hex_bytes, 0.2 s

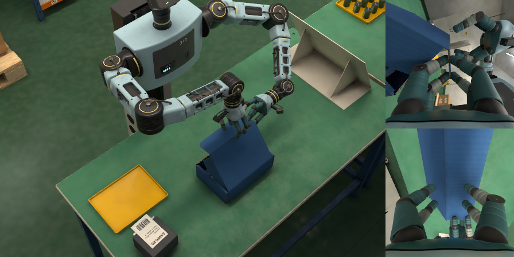R 134 1473 1117, 9 99 -11, -67 14 73, 50, tips 18 -33 131, 19 33 131, -19 33 131, -19 -33 131. L 182 1505 1196, -74 0 -67, -16 -97 17, 0, tips 19 5 130, 19 -7 131, -19 -5 130, -19 7 131. Base. Camera 2500, -1 80 61, 100 1 0

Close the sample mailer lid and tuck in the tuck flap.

7F680E8028387FC8008D2800800800800800800800800800800800800800800800800800800FFF800800800800800800800800800800800800800800800
